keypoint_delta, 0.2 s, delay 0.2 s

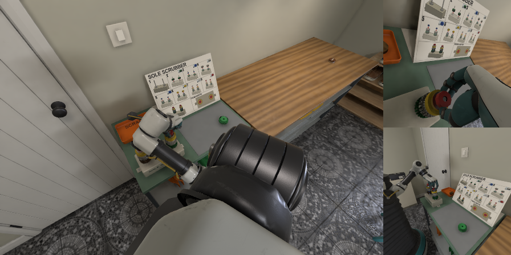R -97 575 420, 0 100 0, 29 0 96, 22, tips 10 27 123, 24 65 125, 6 63 124, -10 43 56, -22 42 50. Base. Head -57 52. Camera 750, 0 79 61, 100 0 0

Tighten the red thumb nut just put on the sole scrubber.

R499499501502500492498500507t500496500i500504500m500504500r500500500l501500500 B500500500 E501500
